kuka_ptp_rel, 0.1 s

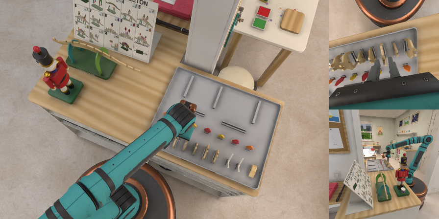R joints 22 -20 129 0 71 -22, 403 -139 113, 0 0 -100, 0 100 0, 23. Base. Camera 135 -189 1146, 32 13 -94, 39 -92 1

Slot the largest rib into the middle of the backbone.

PTP_REL {A1 0.05, A2 0.11, A3 0.25, A4 0.00, A5 -0.37, A6 -0.04}
